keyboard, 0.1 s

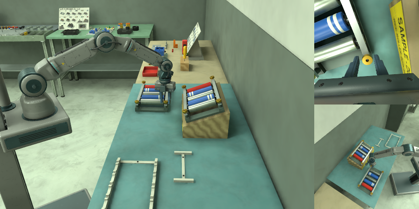R 28 721 1442, 0 100 0, 94 0 -34, 36. Base. Camera 1637, -1 46 89, 100 3 0

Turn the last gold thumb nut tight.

> q13
